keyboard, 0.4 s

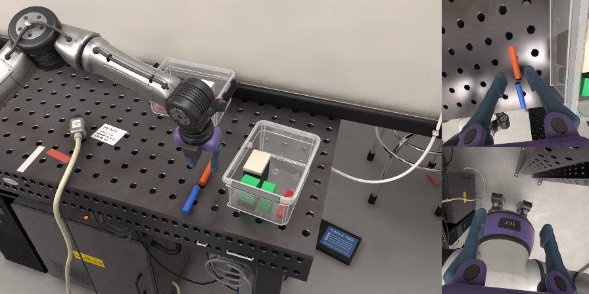R -378 461 151, 0 100 0, -33 0 -95, 100. L -39 628 624, 8 97 25, 95 0 -31, 34. Camera 1540, 0 68 73, 100 0 0

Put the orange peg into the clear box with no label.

L> d1 f7 s1
